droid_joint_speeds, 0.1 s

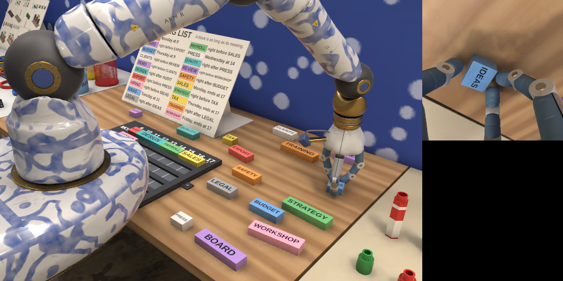R joints 30 61 3 73 3 40 -48, 592 -258 24, 12 3 -99, 95 29 12, 33, tips 0 -47 146, 12 7 147, -12 7 147. Torso joints 565. Base. Camera -199 -583 514, 66 61 -44, 68 -73 1

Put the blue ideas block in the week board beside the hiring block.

[0.00, 0.00, 0.00, 0.00, 0.00, 0.00, 0.00, 0.79, 0.000, 0.076, 0.000, 0.000, 0.000, 0.000, 0.000, 0.000, 0.000, 0.000, 0.000, 0.000, 0.00]
